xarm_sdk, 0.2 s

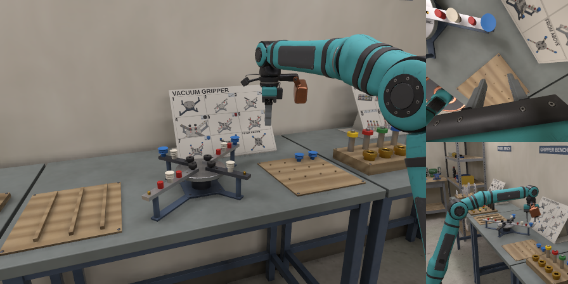R 830 -59 170, 1 0 -100, 86 -51 0, 46. Camera -25 487 412, 89 -35 -30, -37 -93 -2
arm.set_servo_cartesian([829.5, -59.3, 169.5, 179.7, -0.2, 59.3])
arm.set_gripper_position(352)

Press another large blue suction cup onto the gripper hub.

arm.set_servo_cartesian([816.3, -136.0, 150.2, 179.6, 0.3, 55.3])
